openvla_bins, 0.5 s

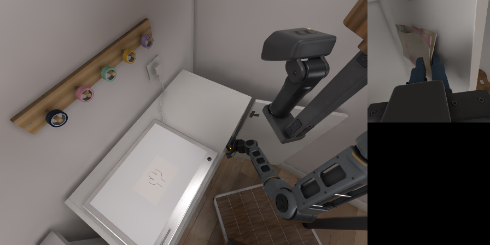R 210 121 1060, -69 -7 72, 50 67 54, 15. Camera 1446, -4 -52 -85

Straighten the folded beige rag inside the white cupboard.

136 129 119 127 128 128 40
